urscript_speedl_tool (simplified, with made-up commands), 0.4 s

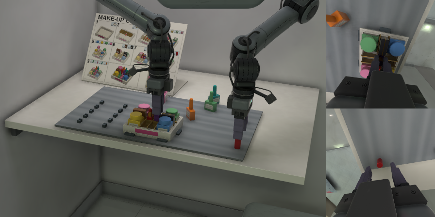R 264 698 1431, 0 100 0, 32 0 95, 56. L 1 685 1551, 0 100 0, -33 0 -94, 13. Base. Camera 767, 1 40 92, 100 -3 0

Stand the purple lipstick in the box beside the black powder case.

right: speedl(in_tool([0.000, 0.000, 0.000, 0.00, 0.00, 0.00]), a=5)
right: rq_move(103)
left: speedl(in_tool([-0.002, 0.000, 0.026, 0.00, 0.00, 0.00]), a=5)
left: rq_move(231)
set_base([0.000, 0.000, 0.000])
